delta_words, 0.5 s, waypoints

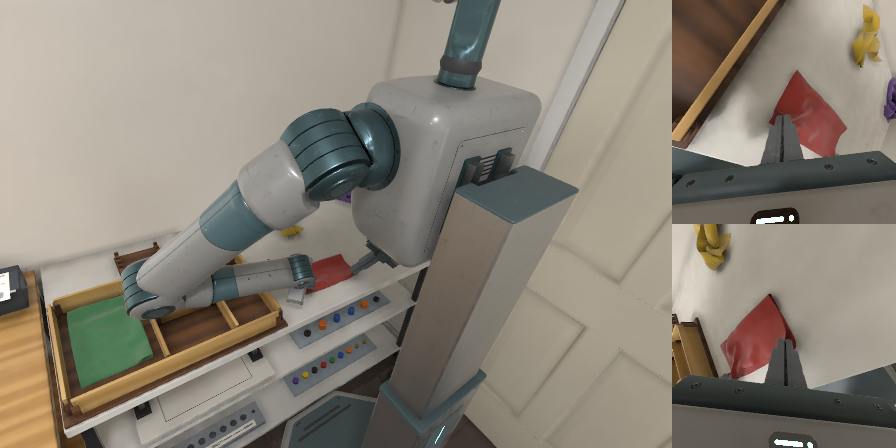R 171 837 974, -57 81 16, 81 58 -10, 2. L -9 835 852, 4 81 58, 13 -58 80, 2. Base. Camera 855, 7 56 83, 99 -12 0

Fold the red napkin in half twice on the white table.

R right 5 near 5 open 2 L right 4 down 1 near 9 open 2 B500500500
